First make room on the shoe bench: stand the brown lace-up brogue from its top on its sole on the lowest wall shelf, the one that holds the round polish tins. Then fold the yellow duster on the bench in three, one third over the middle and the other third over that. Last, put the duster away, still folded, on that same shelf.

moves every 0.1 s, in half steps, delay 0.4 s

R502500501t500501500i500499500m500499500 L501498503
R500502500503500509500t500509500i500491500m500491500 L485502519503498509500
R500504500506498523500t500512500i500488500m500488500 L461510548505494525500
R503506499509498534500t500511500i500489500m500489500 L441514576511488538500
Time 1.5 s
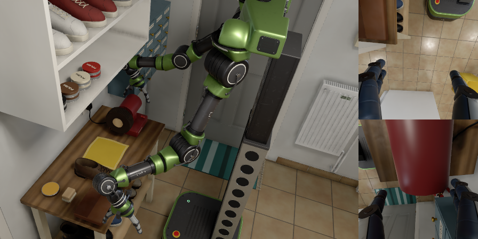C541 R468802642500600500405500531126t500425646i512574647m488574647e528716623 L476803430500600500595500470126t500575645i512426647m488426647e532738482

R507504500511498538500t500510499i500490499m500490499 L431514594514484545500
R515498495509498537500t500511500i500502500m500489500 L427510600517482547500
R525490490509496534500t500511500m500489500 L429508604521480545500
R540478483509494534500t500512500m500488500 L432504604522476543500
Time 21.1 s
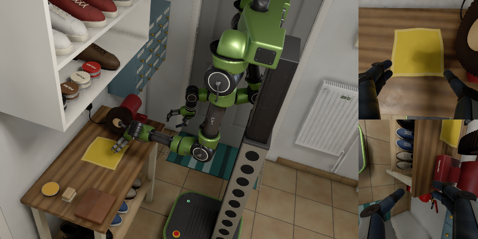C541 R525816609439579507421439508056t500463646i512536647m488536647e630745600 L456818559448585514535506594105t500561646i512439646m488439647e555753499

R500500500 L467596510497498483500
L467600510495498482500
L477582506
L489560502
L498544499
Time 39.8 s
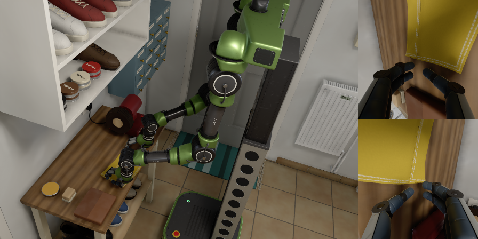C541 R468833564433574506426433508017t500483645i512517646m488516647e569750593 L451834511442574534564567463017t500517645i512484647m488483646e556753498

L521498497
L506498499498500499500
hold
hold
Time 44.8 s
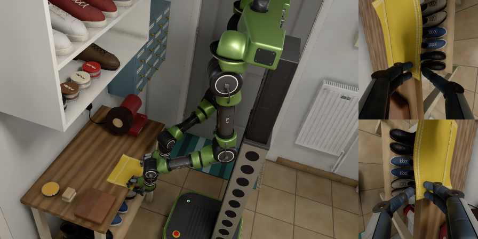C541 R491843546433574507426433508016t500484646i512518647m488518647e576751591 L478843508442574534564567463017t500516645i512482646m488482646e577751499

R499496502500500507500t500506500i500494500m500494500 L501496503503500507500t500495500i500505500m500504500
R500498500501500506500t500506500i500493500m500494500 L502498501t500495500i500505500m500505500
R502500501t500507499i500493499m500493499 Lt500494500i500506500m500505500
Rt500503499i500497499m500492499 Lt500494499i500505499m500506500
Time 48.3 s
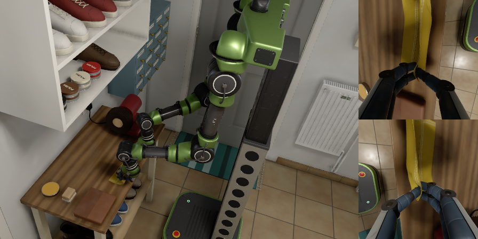C541 R477830550460591496411462525000t500498644i512508647m488508647e561747589 L465831513469591527587539468000t500501644i512490647m488491647e553753498

R472524513501500503500 L469522511
R485514509
hold
hold
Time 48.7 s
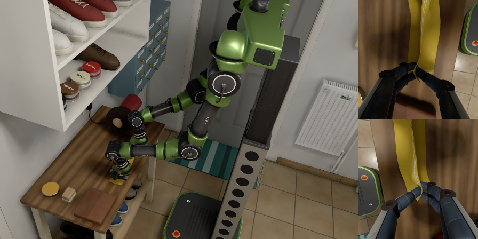C541 R469833552463593493410467528000t500499644i512508647m488508647e550742588 L457834515474593527590533471000t500501644i512490647m488491647e540752499

hold
hold
hold
hold
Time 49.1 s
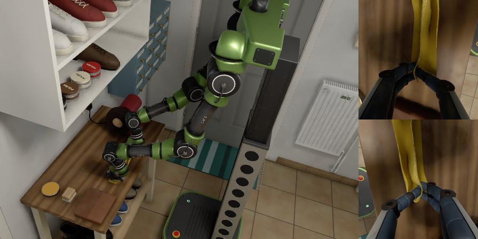C541 R466836553463592493410466528000t500499644i512507647m488508647e544739587 L454836516473592528589534471000t500501644i512490647m488491647e535751500

hold
hold
hold
hold
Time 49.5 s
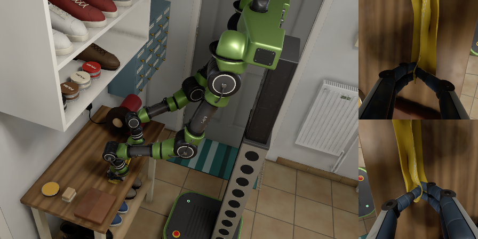C541 R466836553463592493410466528000t500499644i512507647m488508647e544739587 L454836516473592528589535471000t500501644i512490647m488492647e535751500

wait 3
R506504502500500500500 L503498499498500499500
R510508499499500497500 L507502497
R513510499 L509504497498500496500
R514512500499500497500 L511506495
R514512500499500497500 L511506495498500496500
R516514501501500496500 L509506497498500496500
hold
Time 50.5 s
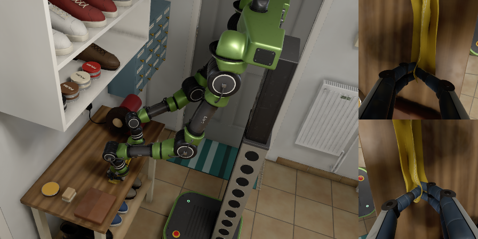C541 R466836553463593493410466528000t500499644i512507647m488508647e544739587 L454837516473592527589534471000t500501644i512490647m488492647e535751500

R511508502
hold
R508506503 L501498498
hold
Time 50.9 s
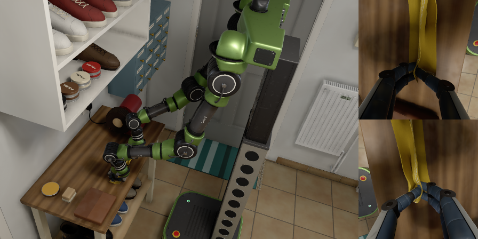C541 R467837553464593492410468529000t500499644i512507647m488508647e543739587 L456838516476593527590532471000t500501644i512490647m488491647e535751500

R508506503500500500500
hold
hold
R507504504
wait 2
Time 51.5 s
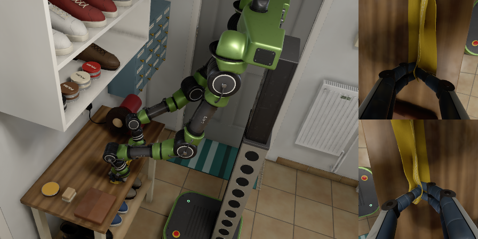C541 R468838552465594492409469529000t500499644i512507647m488508647e543738586 L456838515476594526590531471000t500501644i512490647m488491647e535750500

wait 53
R486492510502500504500t500525484m500475487 L481488507501500503500t500475484m500523488
R468482515504500508500t500515490i500485492m500484491 L465478513502500508500t500485490i500516492m500515492
R462480514509498511500t500495499i500502498m500500497 L462476518500504514500t500506499i500500498m500499498
R469484504513494513500t500481502i500513500m500512499 L473482518498506518500t500519502i500489500m500488500
R477490495516490515500t500478502i500515499m500514499 L485488519496510521500t500523502i500487500m500486500
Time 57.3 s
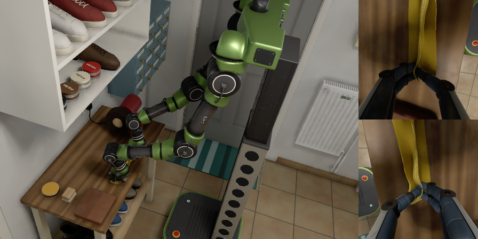C541 R468838552466594492409469529000t500499644i512507647m488508647e543738586 L456838515476594526590531471000t500501644i512490647m488492647e535751500

R484492492516488515500t500479502i500514500m500514500 L492492519496510521500t500520502i500488500m500487501
R490494493513492513500t500491500i500507500m500507500 L496494517496508517500t500509500i500494500m500494500
R496496495t500498500i500502500 Lt500502500i500499500
Rm500500501 Lt500499500
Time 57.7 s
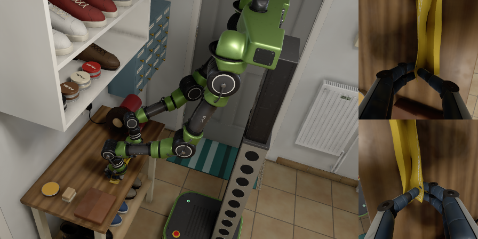C541 R463836554461592496411463526007t500489644i512513646m488513646e541737586 L451836518471592527587537469008t500511644i512486646m488486646e534750500

hold
Lt500499500
Rm500499500
hold
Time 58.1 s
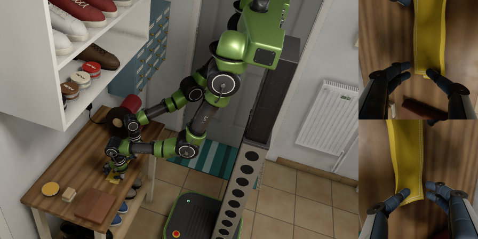C541 R461835553455589500412456519030t500476645i512523646m488523646e541737584 L450835520464590526583543464030t500524645i512478647m488478646e537751501

R507498500 L506498499
R513498499 L512498496
R519498496 L519500493
R523498494 L523500494
R526498493 L526500493499500502500
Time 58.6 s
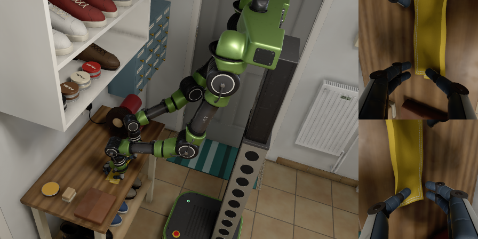C541 R460835553455589500412456519029t500476645i512523646m488522647e542737584 L450835520464590526583544464028t500523645i512478647m488478646e537751501

R526500493503498502500 L528500494499502504500
R526500493505496503500 L526500493498502506500
R526500493506496506500 L526500493500504507500
R524502492506496506500 L525500495499504509500
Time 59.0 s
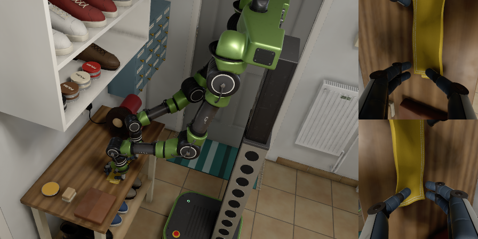C541 R462835552455589500412456519029t500476645i512523646m488522647e544738584 L452835519464589526583544464028t500523645i512478647m488478646e539752500

R524502492507496507500 L527502496497506512500
R522502493507496507500 L524502497497504512500
hold
hold
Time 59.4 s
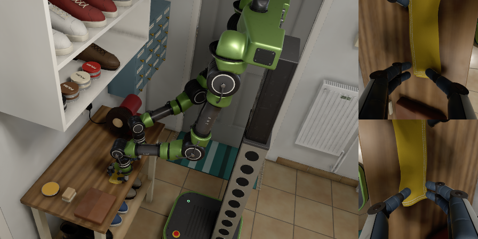C541 R466835551454589501413455517029t500476645i512523646m488522647e549741585 L455835518463589526581545464028t500523645i512478647m488478646e545752500

hold
hold
R501486498 L501486503
R503474499 L498474503
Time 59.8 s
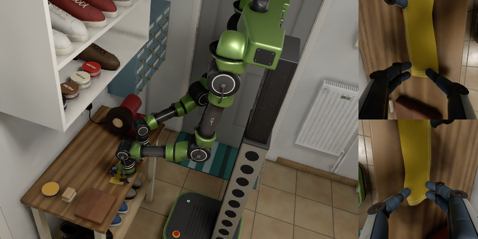C541 R470836550450587502414450513029t500476645i512523646m488522647e554744585 L459836517458587527577550461028t500523645i512478647m488478646e551753499

R499464504 L490468508
R498464511 L482470510
R491466518 L483478511
R488470521 L488488507
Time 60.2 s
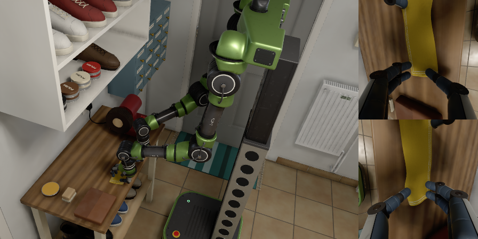C541 R470836550450586502414450513029t500476645i512523646m488522647e554744585 L459835517458586528577550461028t500523645i512478647m488478646e551753499

R491480518502500501500
R495488511
hold
hold
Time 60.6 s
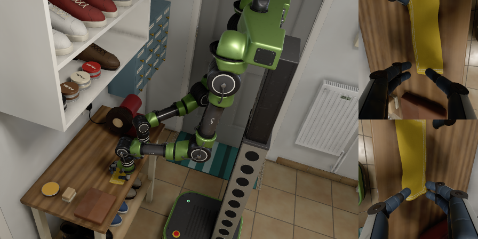C541 R469830551450587502414450513029t500476645i512523646m488522647e556745586 L457831518457586527577550461028t500523645i512478647m488478646e550753499

hold
R493508500 L502508504
R484518499498502499500 L500516507501500498500
R475526498 L499524509501500496500
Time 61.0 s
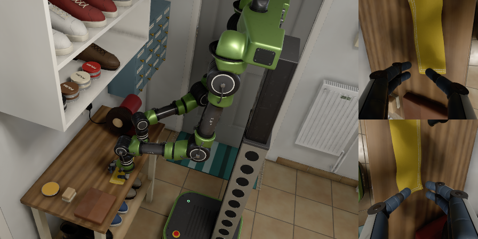C541 R468828553450586503414450513029t500476645i512523646m488522647e556745587 L456830518457586526577550461028t500523645i512478647m488478646e550753499

R473530497498502496500 L499526509
R479538498 L500528507
R492542497 L504526505
R515534495500500500500 L514518500
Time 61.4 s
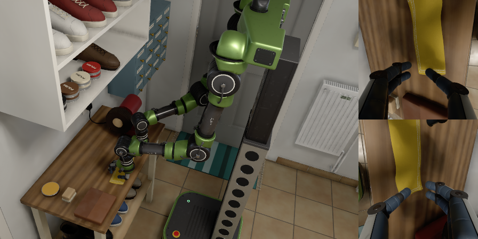C541 R467829553450586503414450513029t500476645i512523646m488522647e554744587 L456832519457587526577550461028t500523645i512478647m488478646e549753499

R534518491502500501500 L524508492499498502500
R551508488 L537504488499498502500
R559504486505498503500 L540502486t500504501
R560502485 L540500486499500502500
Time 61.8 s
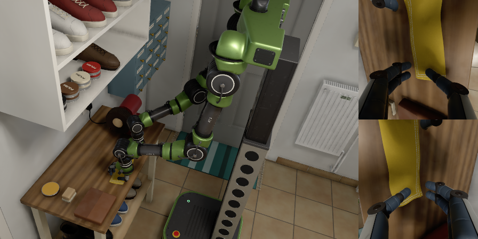C541 R463835552451587502414451514029t500476645i512523646m488522647e546740584 L455836520459587527578549461028t500523645i512478647m488478646e546753500

R559498486t500496502 L538496486t500505502
R546474492507496507500t500495502 L528476487497500505500t500506502
R535450497509494511500t500494502 L520456487496500507500t500506502
R543452500509496511500 L531458478496502509500t500505501
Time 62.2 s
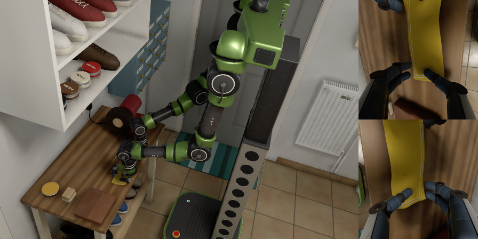C541 R468837551451587502414452515025t500480644i512523646m488522647e551742584 L460837518458586528577550461025t500520644i512478647m488478646e551753499

R562472500507496512500t500499500 L551474466500502512500t500500499
R579496500505498511500t500502500 L569494457501502510500t500498499
R583508497505498511500t500502499 L570502455502500511500
R563508499 L553502468
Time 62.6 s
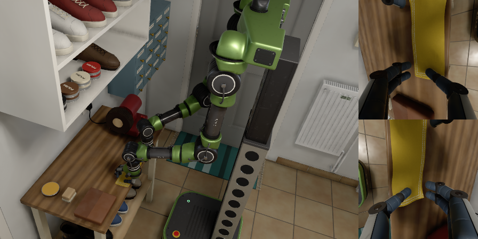C541 R475834549449586503415449512029t500476646i512523646m488522647e560747587 L464835516456585528575552460030t500524646i512478647m488478646e558753498

L531502482t500499500
hold
hold
hold
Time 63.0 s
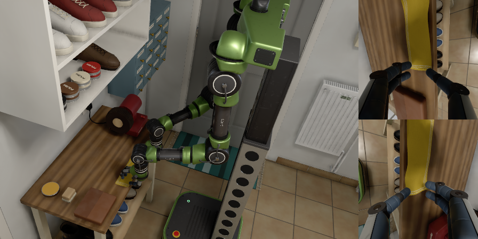C541 R485831549444583505418444509029t500476646i512523646m488522647e572751591 L473832510452583529572556459029t500524645i512478647m488478646e570752497

hold
R493518503t500491500i500509500m500509500 L497518508t500509500i500491500m500491500
R485538505t500489500i500510500m500511500 L490538515t500511500i500489500m500490500
R480552506 L485554519m500491500
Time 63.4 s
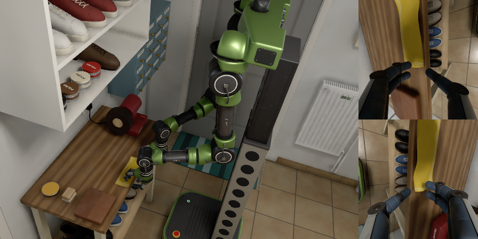C541 R490832549443582506419443508029t500477645i512523646m488522647e576751593 L476832508450582529571558460029t500523645i512478647m488478646e575752498

R481554504499498502500 L485558516
R488550504 L489552509
R494542501 L496544507
R502528501500500500500 L501528503
